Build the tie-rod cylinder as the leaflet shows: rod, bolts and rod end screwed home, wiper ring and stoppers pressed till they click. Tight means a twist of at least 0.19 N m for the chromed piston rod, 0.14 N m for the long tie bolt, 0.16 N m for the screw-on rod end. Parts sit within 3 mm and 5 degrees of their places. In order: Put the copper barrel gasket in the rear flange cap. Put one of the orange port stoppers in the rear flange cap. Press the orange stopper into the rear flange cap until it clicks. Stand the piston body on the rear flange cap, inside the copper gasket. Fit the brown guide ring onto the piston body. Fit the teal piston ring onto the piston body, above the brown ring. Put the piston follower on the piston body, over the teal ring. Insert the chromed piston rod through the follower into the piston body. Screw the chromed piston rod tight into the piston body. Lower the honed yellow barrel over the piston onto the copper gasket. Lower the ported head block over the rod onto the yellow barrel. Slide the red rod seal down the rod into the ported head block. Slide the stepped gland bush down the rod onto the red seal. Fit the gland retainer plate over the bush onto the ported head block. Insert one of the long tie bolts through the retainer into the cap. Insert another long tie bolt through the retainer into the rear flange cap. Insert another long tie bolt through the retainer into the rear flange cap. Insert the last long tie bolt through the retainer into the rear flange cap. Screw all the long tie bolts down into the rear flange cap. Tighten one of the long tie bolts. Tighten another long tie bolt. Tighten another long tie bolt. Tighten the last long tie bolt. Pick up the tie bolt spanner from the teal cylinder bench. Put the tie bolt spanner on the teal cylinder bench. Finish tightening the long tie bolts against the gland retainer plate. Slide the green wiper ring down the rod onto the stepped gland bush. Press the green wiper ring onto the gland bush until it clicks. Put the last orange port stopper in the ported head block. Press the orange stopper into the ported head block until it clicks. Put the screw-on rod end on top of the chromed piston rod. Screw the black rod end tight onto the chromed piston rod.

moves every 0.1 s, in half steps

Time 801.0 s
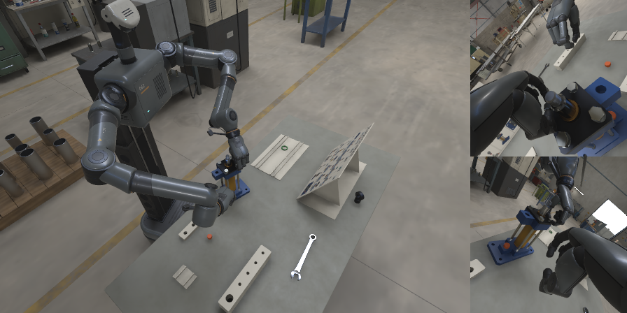C545 R475718400512596525542472587011t517527607i526566609m506544575r487540566e386642385 L488716449500600497453503588005t517469607i525439609m506456575r487460567e479645560

L500504502
L500506502t500498500i500501500
L501506504500502500500t500497500i500499499
L501506504500504500500
L502506502502506498500t501497501
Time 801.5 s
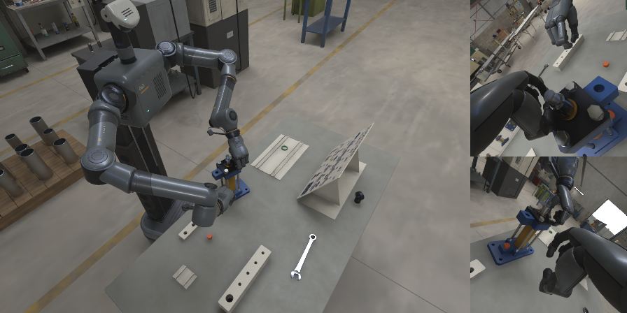C545 R475718400512596525542472587011t517527607i526566609m506544575r487540566e386642385 L487716449500600497455503589003t517467607i525437609m506456575r487460567e479646560

L502506500502508500500t501497501
L502506500500508500500t500502501i500501500
L502506500500506500500t501497498i500505498m500500499r500500499
L502506500500506500500t501491496i499510495m500500497r500500497
L502506500500506500500t503486493i499514492
